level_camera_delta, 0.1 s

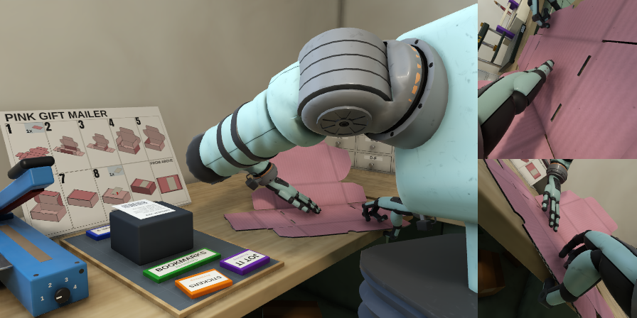R 325 325 902, -25 89 39, -61 -46 65, 25, tips 14 14 91, 13 65 91, 5 37 63. L 122 328 990, 0 99 16, -100 1 -8, 25, tips 47 -87 63, 23 -120 82, 4 -129 85. Base. Camera 1118, 0 17 98, 100 -1 0

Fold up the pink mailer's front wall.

R498490504499500499501t500500500i499501500m500500500 L497509499499500506485i502506506m502515513 B500500500
